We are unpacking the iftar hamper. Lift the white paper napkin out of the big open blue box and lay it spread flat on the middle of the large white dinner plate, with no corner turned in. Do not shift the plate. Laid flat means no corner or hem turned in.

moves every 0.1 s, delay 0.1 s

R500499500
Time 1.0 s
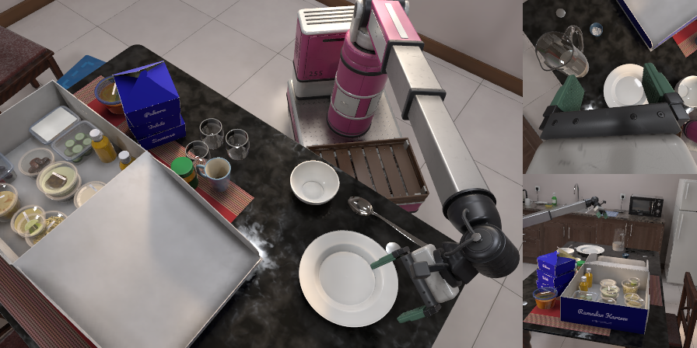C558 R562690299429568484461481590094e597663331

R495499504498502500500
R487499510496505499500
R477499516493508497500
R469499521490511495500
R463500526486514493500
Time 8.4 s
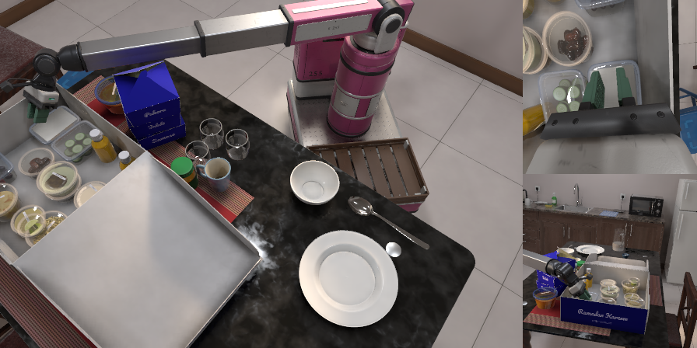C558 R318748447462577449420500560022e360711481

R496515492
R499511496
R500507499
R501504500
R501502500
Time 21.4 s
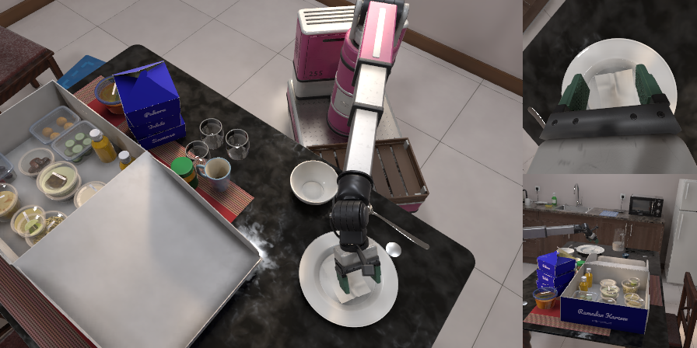C558 R563743321521576438405500468088e558707377

R492478525
R494487521499500500500
R495492515
R497496508
hold
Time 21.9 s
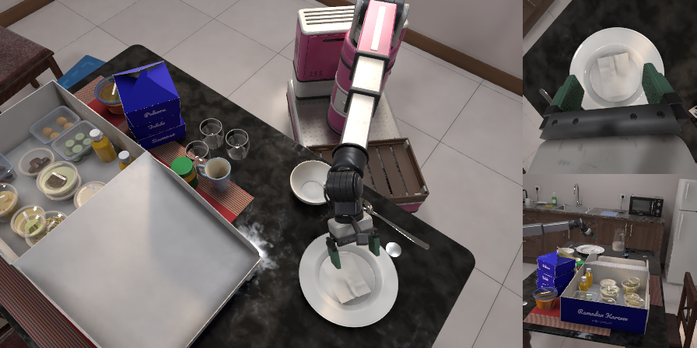C558 R559734332521574437405500468094e555701387

hold
hold
R501505497505500502488
R502512494510499503471
R503517491514499505500
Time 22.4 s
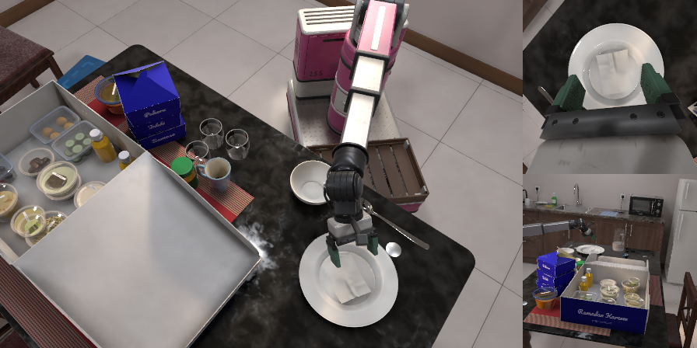C558 R559737331520579442405500467064e556701383

R502519490516500506483
R503519489517500506500
R503519490517500505483
R503520490517500506500
R503520490517499506482
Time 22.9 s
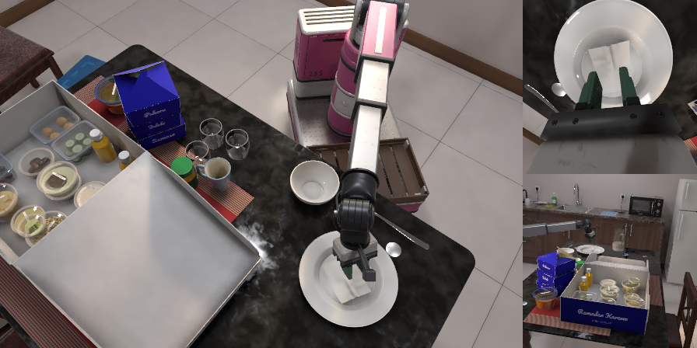C558 R561748326510595469406500467030e561704365

R503519490518499506500
R502518490517500506488
R502516491515500505500
R502515493512500504500
R501518496507500502500
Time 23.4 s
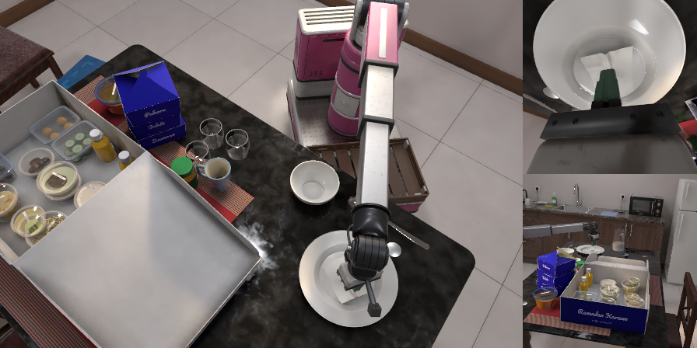C558 R562758321501600498406500466000e566711347

R501522499
R500521500
R500518500
R500513500
R501508500
